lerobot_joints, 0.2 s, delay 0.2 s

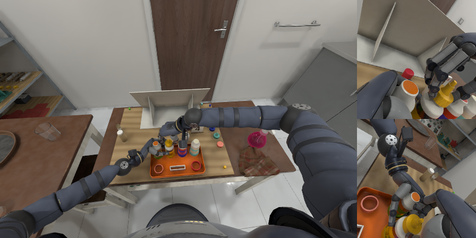R joints 71 32 -95 108 64 -44 9, 443 12 144, 0 -1 -100, 32 95 -1, 27, tips 16 25 124, 24 67 125, 6 65 125, -10 42 56, -22 42 51. L joints 17 42 -61 99 104 2 10, 451 28 87, 2 -93 -36, -100 -2 0, 35, tips 15 -12 124, 21 -63 126, 4 -61 126, -13 -55 121, -26 -60 109. Torso joints 745. Base. Camera 125 -7 702, 64 -6 -77, -9 -100 0
{"right_j1.pos": 70.6, "right_j2.pos": 32.3, "right_j3.pos": -95.1, "right_j4.pos": 107.7, "right_j5.pos": 63.9, "right_j6.pos": -44.2, "right_j7.pos": 9.2, "right_grip.pos": 28, "right_thumb_x.pos": 15.7, "right_thumb_y.pos": 24.5, "right_thumb_z.pos": 124.2, "right_index_x.pos": 24.3, "right_index_y.pos": 67.5, "right_index_z.pos": 125.5, "right_middle_x.pos": 5.7, "right_middle_y.pos": 65.2, "right_middle_z.pos": 125.3, "right_ring_x.pos": -10.4, "right_ring_y.pos": 42.0, "right_ring_z.pos": 56.0, "right_little_x.pos": -22.1, "right_little_y.pos": 42.0, "right_little_z.pos": 51.0, "left_j1.pos": 17.0, "left_j2.pos": 42.1, "left_j3.pos": -61.3, "left_j4.pos": 99.2, "left_j5.pos": 103.7, "left_j6.pos": 2.1, "left_j7.pos": 10.4, "left_grip.pos": 36, "left_thumb_x.pos": 15.2, "left_thumb_y.pos": -12.1, "left_thumb_z.pos": 124.3, "left_index_x.pos": 21.1, "left_index_y.pos": -62.8, "left_index_z.pos": 125.9, "left_middle_x.pos": 4.5, "left_middle_y.pos": -61.2, "left_middle_z.pos": 125.7, "left_ring_x.pos": -12.6, "left_ring_y.pos": -54.6, "left_ring_z.pos": 121.2, "left_little_x.pos": -26.2, "left_little_y.pos": -60.0, "left_little_z.pos": 109.1, "t1.pos": 744.9, "forward.pos": 0.0, "left.pos": 0.0, "turn_left.pos": 0.0}

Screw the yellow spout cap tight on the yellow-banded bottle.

{"right_j1.pos": 58.1, "right_j2.pos": 27.4, "right_j3.pos": -86.3, "right_j4.pos": 115.7, "right_j5.pos": 27.2, "right_j6.pos": -73.6, "right_j7.pos": 62.9, "right_grip.pos": 13, "right_thumb_x.pos": 18.3, "right_thumb_y.pos": 51.8, "right_thumb_z.pos": 115.1, "right_index_x.pos": 21.8, "right_index_y.pos": 51.8, "right_index_z.pos": 120.8, "right_middle_x.pos": 5.3, "right_middle_y.pos": 51.8, "right_middle_z.pos": 119.2, "right_ring_x.pos": -10.6, "right_ring_y.pos": 42.2, "right_ring_z.pos": 55.9, "right_little_x.pos": -21.7, "right_little_y.pos": 42.0, "right_little_z.pos": 50.9, "left_j1.pos": 15.7, "left_j2.pos": 41.2, "left_j3.pos": -59.3, "left_j4.pos": 98.9, "left_j5.pos": 102.7, "left_j6.pos": 0.8, "left_j7.pos": 10.3, "left_grip.pos": 21, "left_thumb_x.pos": 13.2, "left_thumb_y.pos": -42.0, "left_thumb_z.pos": 118.3, "left_index_x.pos": 20.1, "left_index_y.pos": -42.8, "left_index_z.pos": 117.9, "left_middle_x.pos": 4.5, "left_middle_y.pos": -49.2, "left_middle_z.pos": 119.7, "left_ring_x.pos": -12.2, "left_ring_y.pos": -52.9, "left_ring_z.pos": 120.2, "left_little_x.pos": -26.9, "left_little_y.pos": -59.9, "left_little_z.pos": 109.0, "t1.pos": 744.9, "forward.pos": -0.2, "left.pos": 0.0, "turn_left.pos": 0.0}
